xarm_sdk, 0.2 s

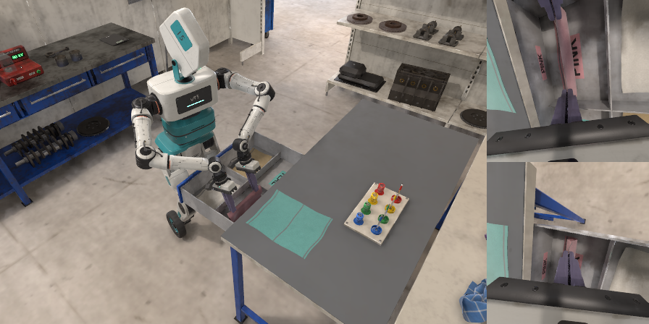R 588 -107 788, 35 8 -93, -91 -21 -36, 2. L 550 65 787, 34 8 -94, -91 -20 -35, 2. Base. Camera 1466 -680 2052, -59 44 -67, 61 79 -2
right.set_servo_cartesian([588.1, -106.8, 788.0, -159.1, 0.0, -77.1])
right.set_gripper_position(13)
left.set_servo_cartesian([549.9, 65.0, 786.7, -159.5, 0.0, -77.6])
left.set_gripper_position(13)
base.move(0.0, 0.0, 0.0)

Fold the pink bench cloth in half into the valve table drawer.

right.set_servo_cartesian([576.4, -110.3, 775.0, -159.9, -0.1, -77.1])
right.set_gripper_position(12)
left.set_servo_cartesian([538.1, 62.5, 774.7, -160.0, 0.1, -77.1])
left.set_gripper_position(9)
